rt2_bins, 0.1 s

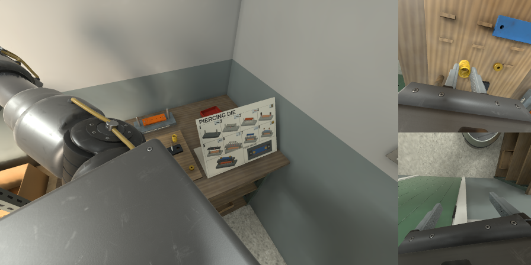R 511 -342 358, 0 0 -100, 0 100 0, 110. L 43 525 85, -1 1 -100, 30 95 0, 27. Base. Head 52 48. Camera 99 62 722, 42 53 -74, 78 -62 0

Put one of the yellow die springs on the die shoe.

0 128 128 128 128 128 128 0 142 137 131 128 128 128 218 128 128 128 128 128
